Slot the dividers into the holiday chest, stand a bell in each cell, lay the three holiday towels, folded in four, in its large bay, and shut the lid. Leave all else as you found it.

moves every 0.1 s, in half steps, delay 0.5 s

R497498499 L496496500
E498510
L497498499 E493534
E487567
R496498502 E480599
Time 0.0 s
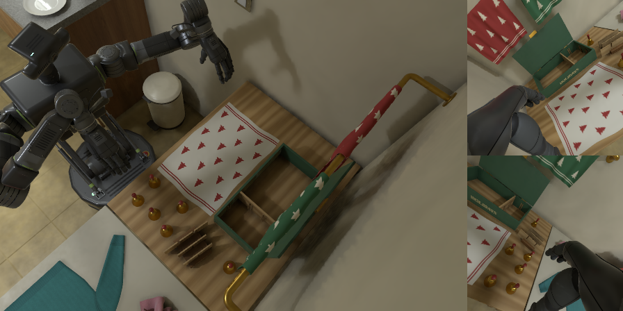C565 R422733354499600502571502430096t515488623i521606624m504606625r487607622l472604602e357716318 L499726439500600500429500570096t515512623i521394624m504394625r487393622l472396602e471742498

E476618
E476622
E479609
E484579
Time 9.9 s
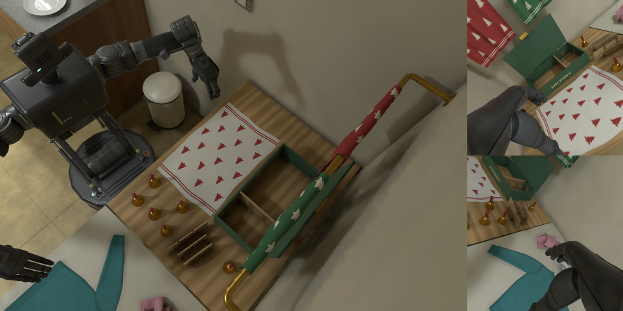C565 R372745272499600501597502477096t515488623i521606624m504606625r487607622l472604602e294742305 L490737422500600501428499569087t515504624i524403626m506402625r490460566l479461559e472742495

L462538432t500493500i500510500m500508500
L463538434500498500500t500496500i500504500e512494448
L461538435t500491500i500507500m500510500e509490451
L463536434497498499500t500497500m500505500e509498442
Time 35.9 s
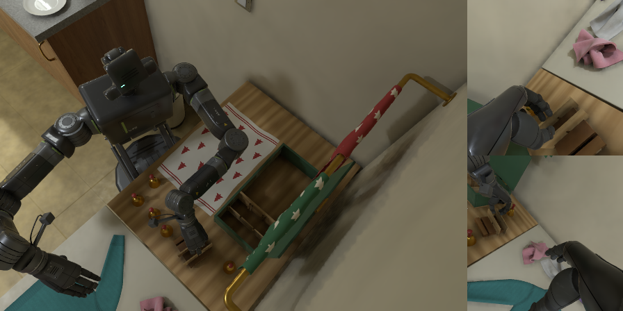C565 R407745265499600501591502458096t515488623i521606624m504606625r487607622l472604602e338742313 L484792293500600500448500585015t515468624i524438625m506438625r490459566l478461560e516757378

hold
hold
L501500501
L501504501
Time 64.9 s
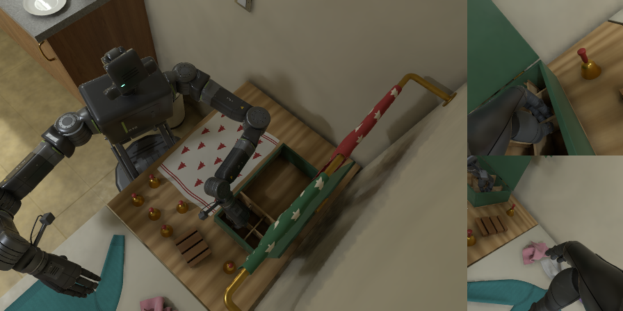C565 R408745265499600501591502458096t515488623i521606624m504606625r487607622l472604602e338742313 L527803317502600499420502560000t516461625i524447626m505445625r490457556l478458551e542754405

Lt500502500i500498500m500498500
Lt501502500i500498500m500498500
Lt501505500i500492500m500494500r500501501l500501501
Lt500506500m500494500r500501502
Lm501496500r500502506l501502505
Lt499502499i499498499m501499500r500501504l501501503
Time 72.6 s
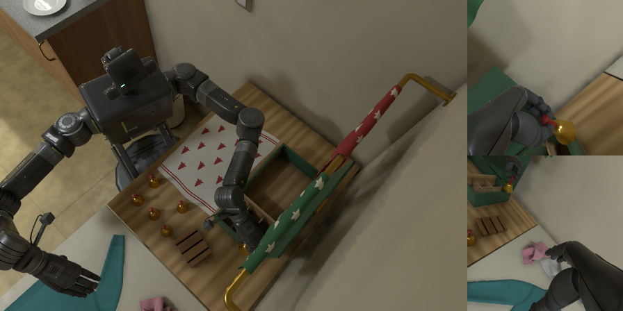C565 R408745265499600501591502458096t515488623i521606624m504606625r487607622l472604602e338742313 L539771295510599489432515571003t515464624i524444625m506449625r490457556l478458551e536740396

hold
hold
hold
hold
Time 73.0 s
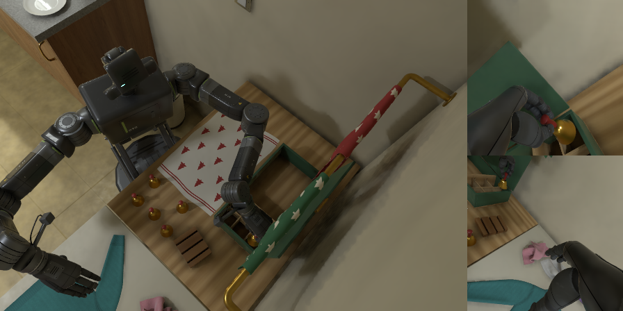C565 R408745265499600501591501458096t515488623i521606624m504606625r487607622l472604602e338742313 L544776301511599490425515565003t515464624i524444625m506449625r490457556l478458551e539742400

hold
L503500503
L506504506
L507508507
L503508506
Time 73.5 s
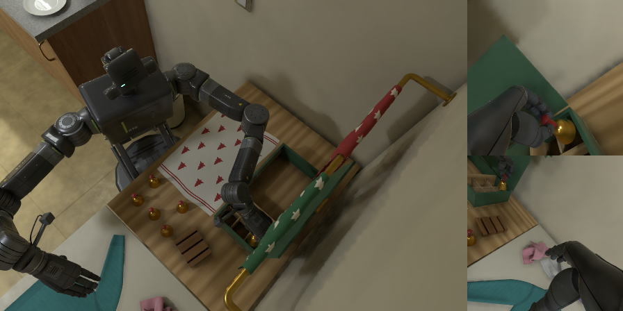C565 R407745265499600501591502458096t515488623i521606624m504606625r487607622l472604602e338742313 L544778301511599490425515565003t515464624i523444625m506449625r490457556l478458551e539743400

L500510503
L500510503
L500510503
L500510503
L500510503
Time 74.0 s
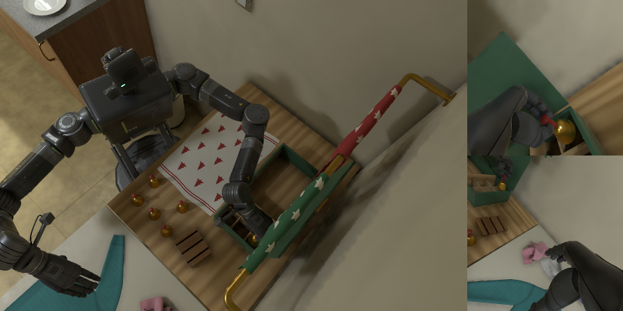C565 R408745265499600501591502458096t515488623i521606624m504606625r487607622l472604602e338742313 L545779301511599490425515565003t515464624i523444625m506449625r490457556l478458551e539744401

L500510503
L501508501
L501510501
L500510503
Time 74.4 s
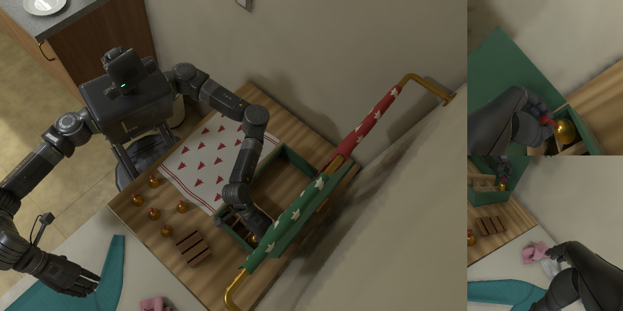C565 R407745265499600501591502458096t515488623i521606624m504606625r487607622l472604602e338742313 L545782301511599490425515565003t515464624i523444625m506449625r490457556l478458551e539745401

L500510503
L501508504
L501508504
L500508503
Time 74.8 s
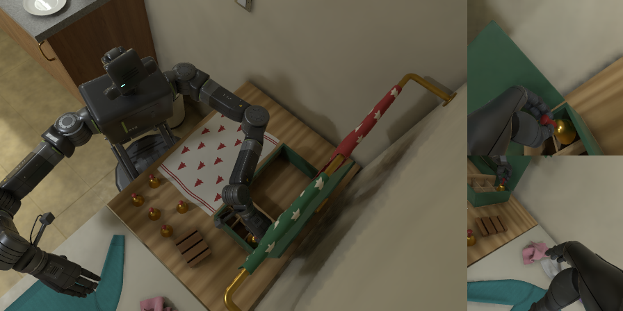C565 R407745265499600501591502458096t515488623i521606624m504606625r487607622l472604602e338742313 L545785301511599490425515565003t515464624i523444625m506449625r490457556l478458551e539747401

L500508503
L500508503
L500510503e499498499
L500510503
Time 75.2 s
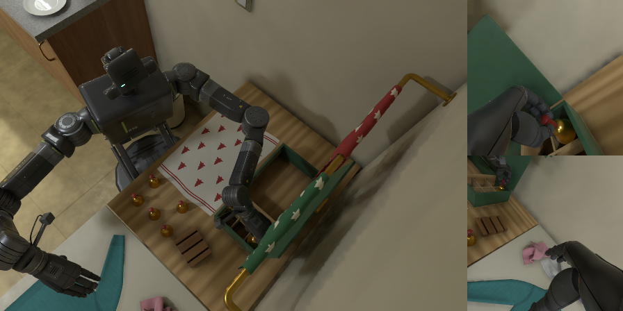C565 R407745265499600501591502458096t515488623i521606624m504606625r487607622l472604602e338742313 L545787301511599490425515565003t515464624i523444625m506449625r490457556l478458551e540748401

L500508503
L500510503t500488496m500502499
L501510501
L501508501
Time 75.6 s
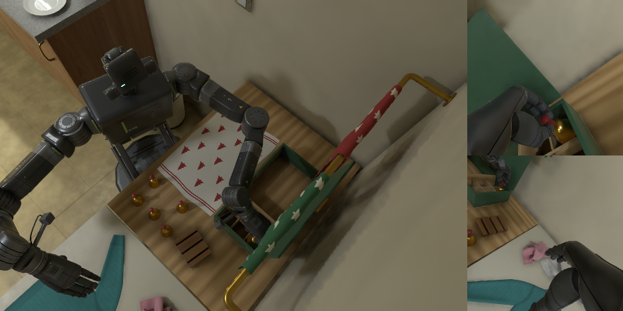C565 R408745265499600501591501458096t515488623i521606624m504606625r487607622l472604602e338742313 L545790301511599490425515565003t515464624i523444625m506449625r490457556l478458551e540749401

L500508503
L500508503
L500508503
L501508501
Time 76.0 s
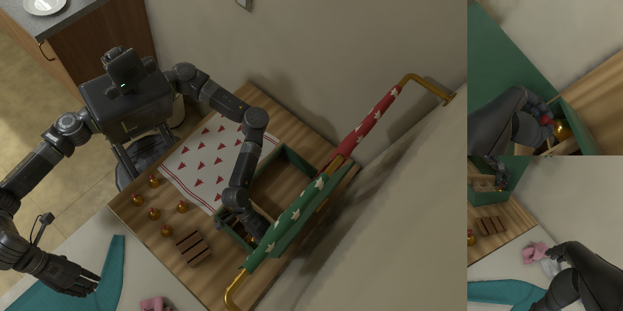C565 R407745265499600501591502458096t515488623i521606624m504606625r487607622l472604602e338742313 L545792301511599490425515565003t515464624i523444625m506449625r490457556l478458551e539749401

L500510503
L500510503
L500510503
L500510503
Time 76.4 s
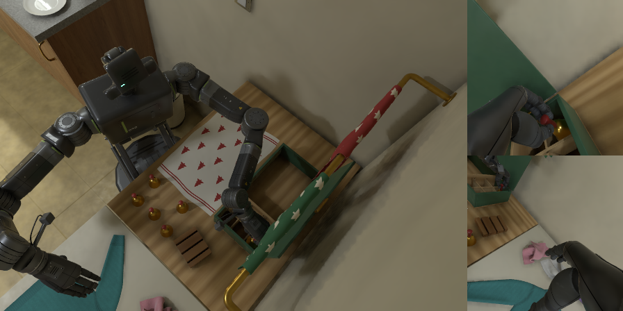C565 R407745265499600501591502458096t515488623i521606624m504606625r487607622l472604602e338742313 L545794301511599490425515565003t515464624i523444625m506449625r490457556l478458551e539751401

L500510503
L501506501
L501506501
L500506503
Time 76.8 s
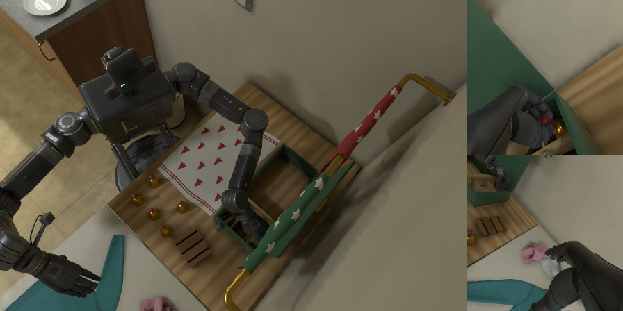C565 R407745265499600501591502458096t515488623i521606624m504606625r487607622l472604602e338742313 L545797301511599490425515565003t515464624i523444625m506449625r490457556l478458551e539752401

L500506503
L501506504
L500498503
hold
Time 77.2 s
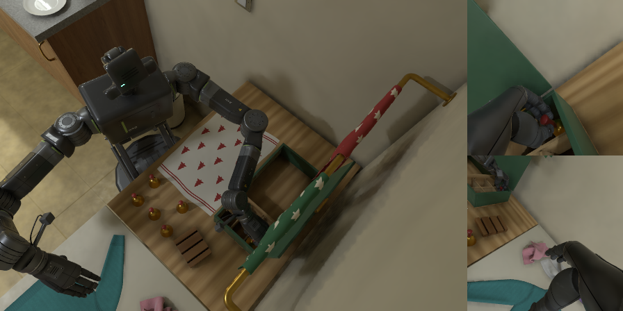C565 R407745265499600501591501458096t515488623i521606624m504606625r487607622l472604602e338742313 L545799301511599490425515565003t515464624i523444625m506449625r490457556l478458551e539753401

L500498503
hold
hold
hold
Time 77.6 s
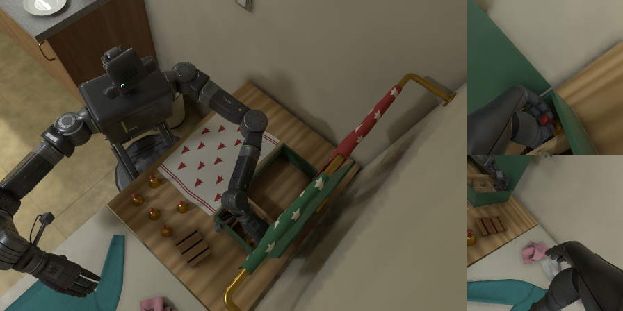C565 R407745265499600501591501458096t515488623i521606624m504606625r487607622l472604602e338742313 L545799301511599490425515565003t515464624i523444625m506449625r490457556l478458551e539754401

Lt501491498i499507498m500501500
L500498506t500497499i500502499
Lt500501500i500499500m500499500
Lt500502500
L500500503t500502500i499498500m500498500
Lt500502500i499498500m500497500
Lt500505500i500495500m500492500r500501501l500501501
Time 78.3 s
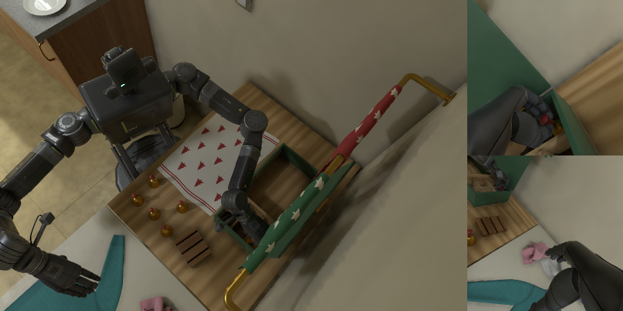C565 R407745265499600501591502458096t515488623i521606624m504606625r487607622l472604602e338742313 L545799301511599490425515565003t515464624i524443625m506448625r490457556l478458551e539754401

Li500495500m500489500r500501502l500500503
Lt500503500i500497500m500492500r500502506l500501504
Li500499500r500501504l501502506
Lm501495501r500503504
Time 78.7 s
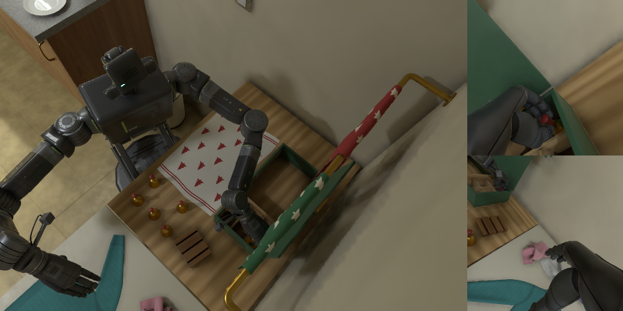C565 R408745265499600501591502458096t515488623i521606624m504606625r487607622l472604602e338742313 L545800302511599490425515565007t515466624i524441626m506447625r490457556l478458551e539754401

L501486501m501495501r500502503l500501502
L500464503m501494502r500501503l500500502
L496442504
L489432505500504500500m500499501
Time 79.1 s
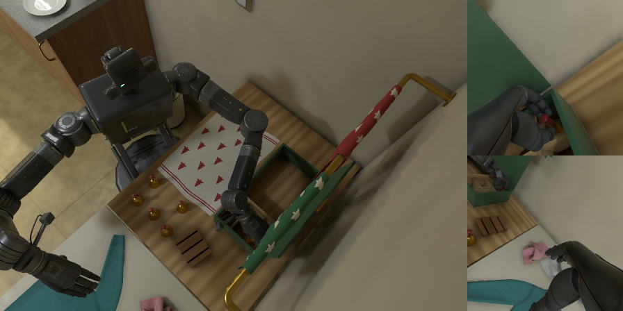C565 R407745265499600501591501458096t515488623i521606624m504606625r487607622l472604602e338742313 L545800302511599490425515565017t515469624i523436626m506440624r490459560l478459554e539754401

L473440507501508501500m500501499r500499502
L455454508500510500500l501501501
L435472507500514500500t500501500i500499500e499482499
L422486506500516500500
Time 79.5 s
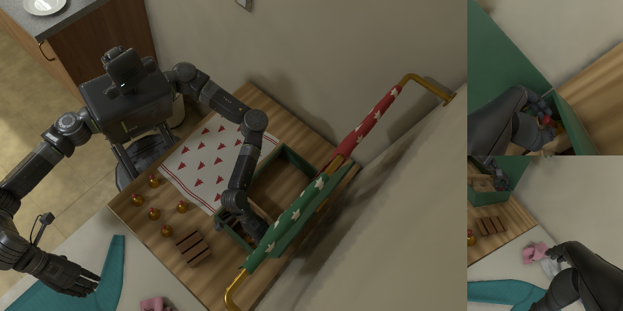C565 R408745265499600501591502458096t515488623i521606624m504606625r487607622l472604602e338742313 L545795302511599490425515565020t515470624i523436626m507435626r490461564l478460558e540751401

L415492507500518500500t500502500m500499500
L412498507500520500500i500499500
L414498509500520500500i500499500
L412498510500520500500
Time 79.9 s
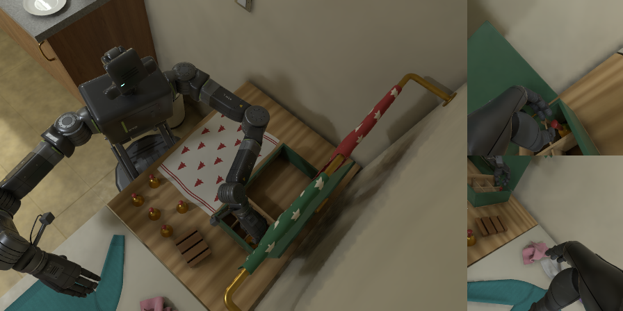C565 R407745265499600501591501458096t515488623i521606624m504606625r487607622l472604602e338742313 L537784303511599489429515569020t515470624i523436626m507435625r490460566l479461559e540747401

L412498510499520501500t501501500i500499500m500499500e489496483
L411498511499520501500i500499500
L411498511500520500500i500499500m500499500
L408498511500520500500t500501500i500499500m500499500
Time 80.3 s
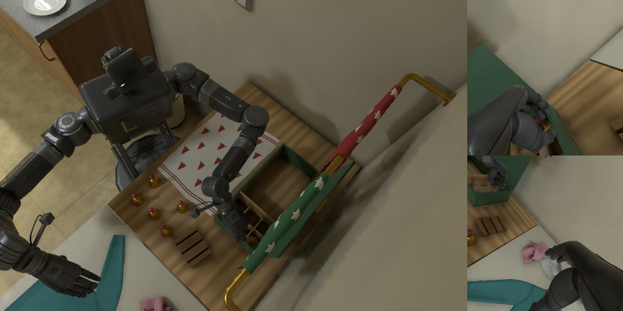C565 R407745265499600501591502458096t515488623i521606624m504606625r487607622l472604602e338742313 L520783304509599488439515578023t514472624i523435626m507434625r490460566l479461560e538747399

L409500510500520500500i500499500m500499500
L412500510500520500500i500499500e474498470
L414498509500520500500t500501500i500499500m500499500e471494470
L414496509499520501500i500499500e469496468
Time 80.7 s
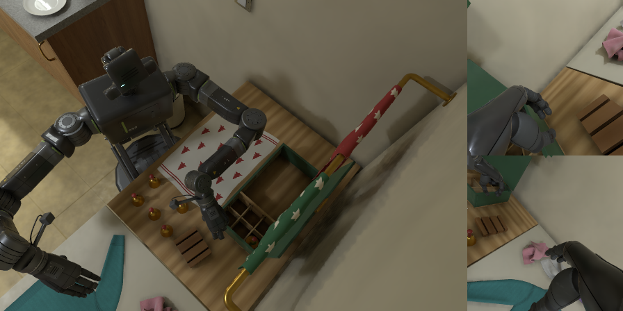C565 R407745265499600501591502458096t515488623i521606624m504606625r487607622l472604602e338742313 L501783306508599486451516586024t515473624i524434626m507434625r490460566l479461560e535746395

L414498509499520501500t500502500i500498500m500498500
L419504509500518500500i500499500
L431516509500516500500
L449536511500512500500
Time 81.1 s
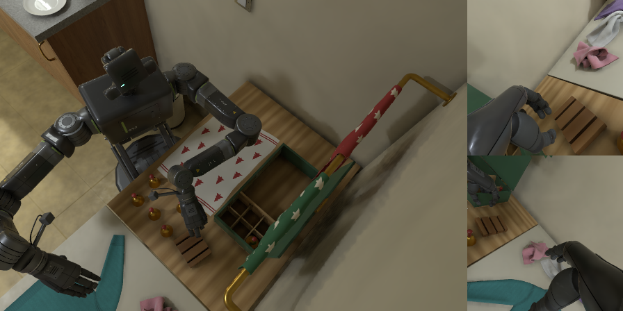C565 R407745265499600501591501458096t515488623i521606624m504606625r487607622l472604602e338742313 L482784308506599485464516592026t515474624i524433626m507433625r490460566l479461560e530746389

L467552509
L484560507499504501500e493532496
L496558504e497528500
L501546504
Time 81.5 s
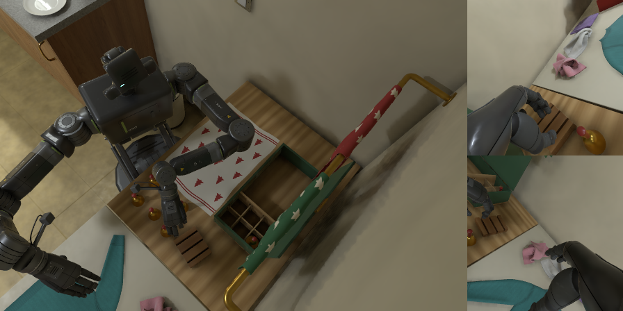C565 R407745265499600501591502458096t515488623i521606624m504606625r487607622l472604602e338742313 L464784309504599484476516596030t515475624i524431626m507431625r490460566l479461560e523747383

L503524503
L500508503
hold
L500498503
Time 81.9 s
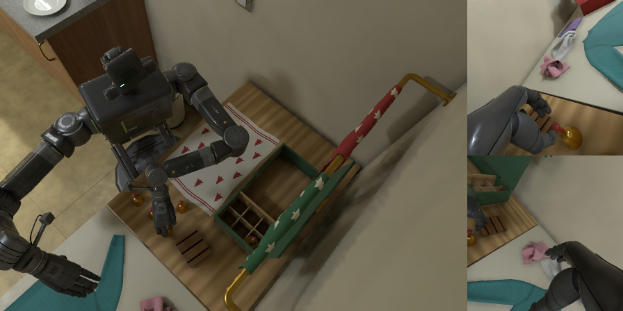C565 R407745265499600501591502458096t515488623i521606624m504606625r487607622l472604602e338742313 L458796310503599484481516597030t515476624i524431626m507430625r490460566l479461560e522753382

hold
Lt500498500i500503500m500503500
L500498503i500502500m500501500
L500500503t500494499i500504499m500503499r500500498l500500498
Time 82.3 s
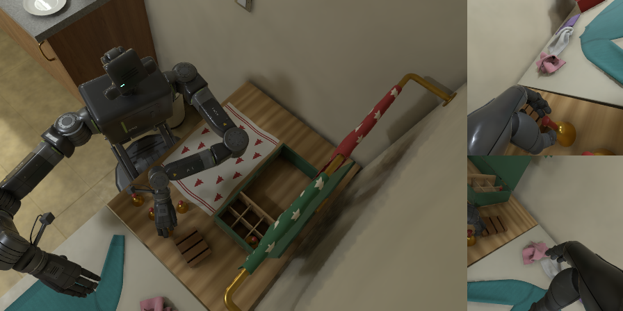C565 R408745265499600501591501458096t515488623i521606624m504606625r487607622l472604602e338742313 L458801310503599484481517597030t515476624i524431626m507430625r490460566l479461560e522755382

Lt500497500i500505500m500504500r499500500l500499500
Lt500497500i500505500r500500501l500500501
Lm500504501r500500501l500500501
Lt500497501i500505500m500505500
Li500505500m500505500
Lt500496500i500505500m500506500
Lt500495500i500506500m500505500
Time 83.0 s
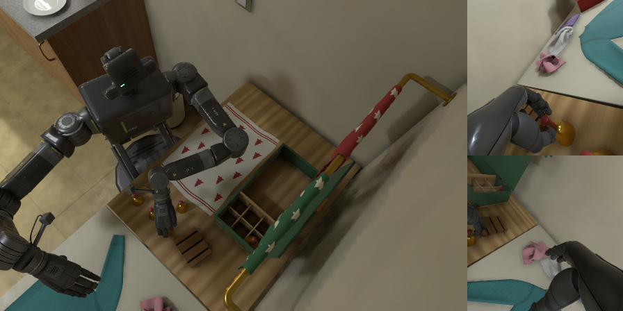C565 R407745265499600501591502458096t515488623i521606624m504606625r487607622l472604602e338742313 L458801310503599484481516597021t515471624i524436625m507435625r490460565l479461559e522756382

Lt500495500i500506500m500505500
Lt500497500i500506500m500506500
Lt500496498i499502498m499502498
Lt501490496i498504497m499504497r500500497l500500498
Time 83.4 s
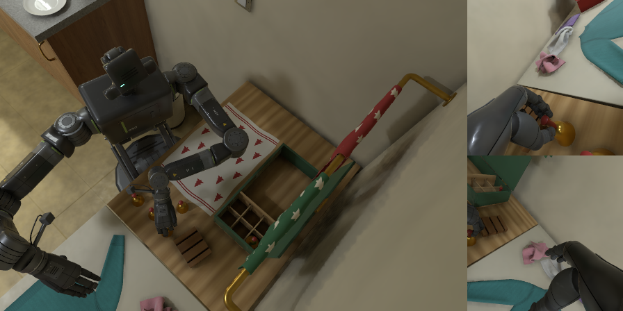C565 R407745265499600501591502458096t515488623i521606624m504606625r487607622l472604602e338742313 L458801310503599484481516597013t515469625i524442626m507440625r490460566l479461560e522756382

Lt501485495i498505497m499505497l501500497
Lt501487496r500500497
Lr500500497l501499497
Lm500506497r500500497
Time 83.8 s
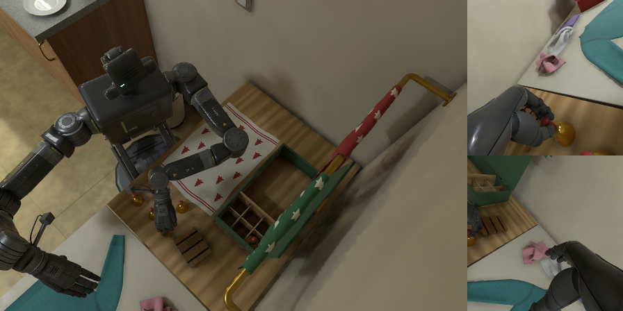C565 R407745265499600501591501458096t515488623i521606624m504606625r487607622l472604602e338742313 L458801310503599484481517597007t515467625i524446627m507445626r490460566l479461560e522756382

Lr500500497l500500498
Lr500500497l500500498
hold
Lr500499497l500499498
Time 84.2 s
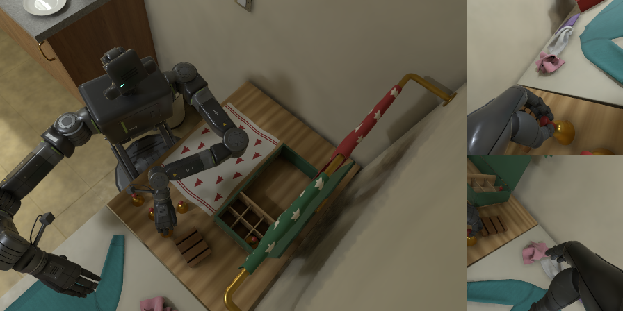C565 R407745265499600501591502458096t515488623i521606624m504606625r487607622l472604602e338742313 L458801310503599484481516597004t515464624i523446625m506444625r490460563l479461557e522756382

L500484503
L500464503
L500438503r500499499l500499498
L500416503
L503404503e497444497
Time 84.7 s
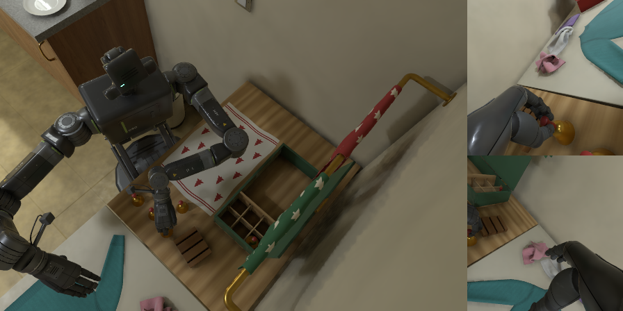C565 R407745265499600501591501458096t515488623i521606624m504606625r487607622l472604602e338742313 L458801310503599484481516597004t515465624i523446625m506444625r490460558l479460553e522756382

L506404503500498500500r499499499e496440499
L517414503500496500500
L531434506501494499500
L552454511500488500500
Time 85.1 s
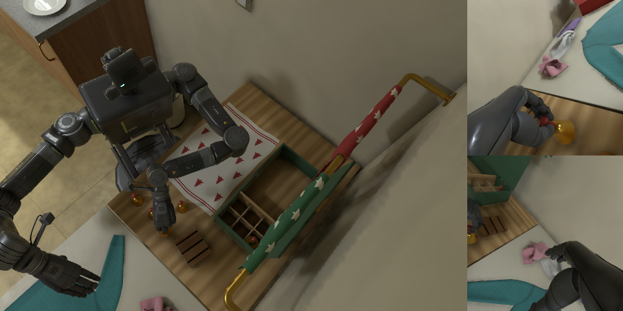C565 R407745265499600501591502458096t515488623i521606624m504606625r487607622l472604602e338742313 L458790310503599484481517597004t515465624i523446625m506444625r490459557l478459551e522750382

L570472515500484500500
L585484515500482500500
L593490516500480500500e542496543
L596492516500478500500e539498543
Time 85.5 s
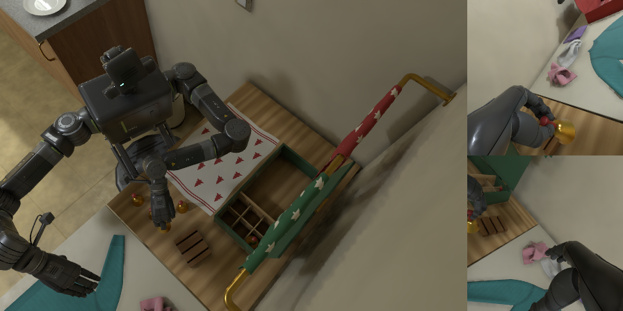C565 R407745265499600501591501458096t515488623i521606624m504606625r487607622l472604602e338742313 L461773311503599484479516596004t515465624i523446625m506444625r490458556l478458551e523740383

L592494514500478500500e535500542
L592494514500478500500e532502542
L595496514500478497500e529500541
L596496513500480497500e528500543
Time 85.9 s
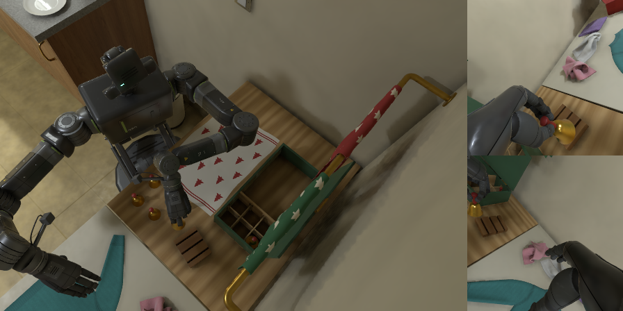C565 R408745265499600501591501458096t515488623i521606624m504606625r487607622l472604602e338742313 L478769313505599485466516593004t515465624i523446625m506444625r490458556l478458551e531739391

L595496514500480500500
L592496514500480500500
L595494511499478499500
L593494507499480499500
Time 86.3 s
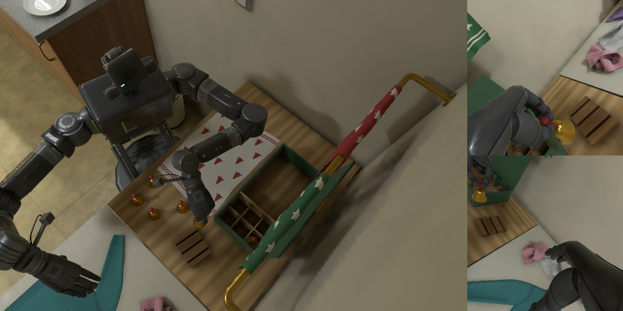C565 R407745265499600501591501458096t515488623i521606624m504606625r487607622l472604602e338742313 L498768315508599486452516586004t515465624i523446625m506444625r490458556l478458551e538739400

L595496503500482500500
L591500499500484500500t499489496r500499500e508500517
L592502497500486500500e508498517
L589504494499486499500
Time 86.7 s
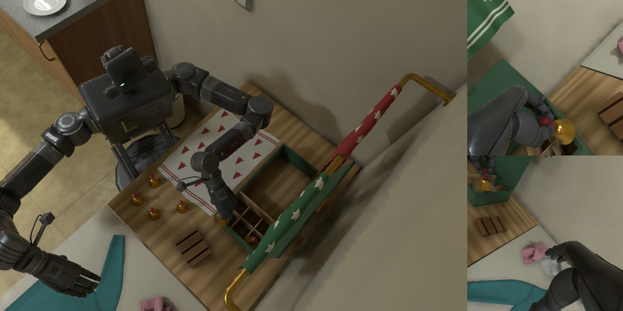C565 R408745265499600501591502458096t515488623i521606624m504606625r487607622l472604602e338742313 L518768317510599487440517579004t515465624i523446625m506444625r490458556l478458551e543740408

L586506491499488499500
L575516491499490499500
L561524494499492499500
L540530498500494500500
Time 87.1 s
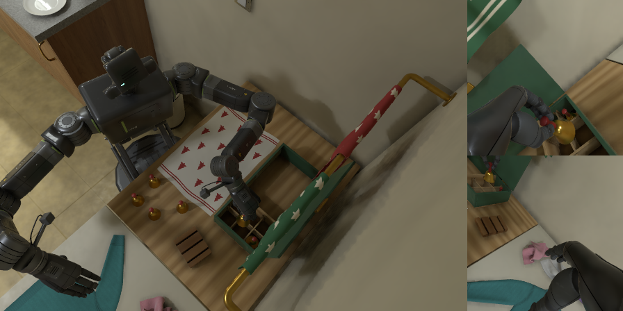C565 R407745265499600501591502458096t515488623i521606624m504606625r487607622l472604602e338742313 L537768316511599489431516571004t515465624i523446625m506444625r490457556l478458551e546740412

L516530502
L501522504
L499512504499500499500
hold
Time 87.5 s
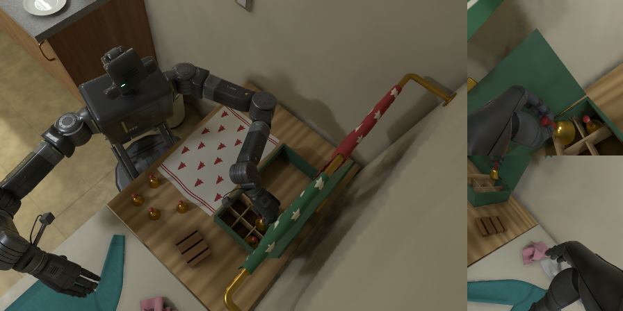C565 R408745265499600501591501458096t515488623i521606624m504606625r487607622l472604602e338742313 L553772314512599489426517565004t515465624i523446625m506444625r490457556l478458551e546742413

hold
hold
L500498503
L499502504
